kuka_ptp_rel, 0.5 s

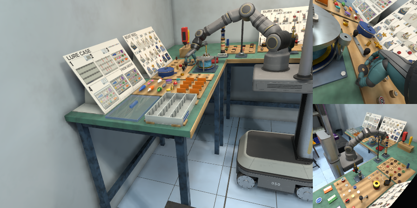R joints 40 47 38 82 13 44 -59, 571 -6 806, -13 16 -98, 77 64 0, 15, tips 14 19 91, 15 57 92, 5 37 57. Torso joints 428. Base. Camera 167 1428 1223, 40 -82 -42, -91 -39 -11

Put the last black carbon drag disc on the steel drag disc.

PTP_REL {A1 1.43, A2 -7.66, A3 1.05, A4 2.48, A5 1.93, A6 2.34, A7 4.43}
GRIP(0.3)
SET_thumb({thumb_x -0.5, thumb_y -1.5, thumb_z 0.1})
SET_middle({middle_x 0.0, middle_y 1.1, middle_z -2.9})
